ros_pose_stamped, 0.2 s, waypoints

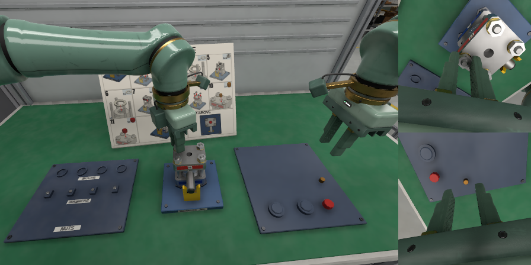R 469 -295 142, 0 0 -100, 100 8 0, 30. L 495 51 116, 0 0 -100, -86 -51 0, 17. Base. Camera 184 0 431, 75 0 -67, 0 -100 0
right_pose: {position: {x: 0.4687, y: -0.2951, z: 0.1417}, orientation: {x: -0.678, y: -0.735, z: 0.000, w: 0.001}}
right_gripper: {position: 0.0298}
left_pose: {position: {x: 0.4951, y: 0.0509, z: 0.1156}, orientation: {x: 0.870, y: -0.493, z: 0.000, w: 0.002}}
left_gripper: {position: 0.0169}
base: {forward: 0.0000, left: 0.0000, turn_left: 0.000}

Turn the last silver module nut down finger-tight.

right_pose: {position: {x: 0.4687, y: -0.2950, z: 0.1417}, orientation: {x: -0.677, y: -0.736, z: 0.000, w: 0.001}}
left_pose: {position: {x: 0.4956, y: 0.0510, z: 0.1151}, orientation: {x: 0.891, y: -0.455, z: 0.001, w: 0.002}}
left_gripper: {position: 0.0106}
base: {forward: -0.0001, left: 0.0000, turn_left: 0.000}
